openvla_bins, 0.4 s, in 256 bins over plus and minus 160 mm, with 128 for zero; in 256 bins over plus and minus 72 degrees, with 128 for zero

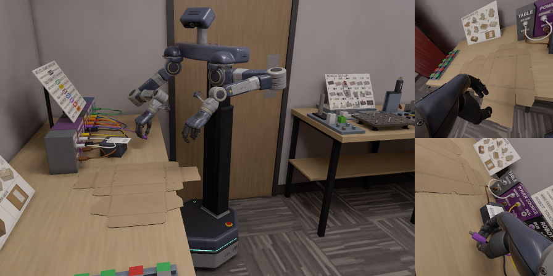R -353 -13 1705, -13 91 40, -68 21 -70, 10, tips 15 34 124, 23 59 125, 7 59 126, -10 42 56, -22 42 51. L -77 2 1415, -17 87 47, 68 -24 69, 28, tips 15 -26 124, 24 -68 125, 6 -69 125, -10 -40 66, -21 -39 60. Base. Camera 667, 2 -94 -35

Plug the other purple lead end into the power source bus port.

122 104 115 129 180 135 0 128 128 128 128 128 128 128 128 128 128 128 128 128 128 128 128 128 128 128 128 128 75 128 128 128 128 128 128 128 128 128 128 128 128 128 128 128 128 128 128
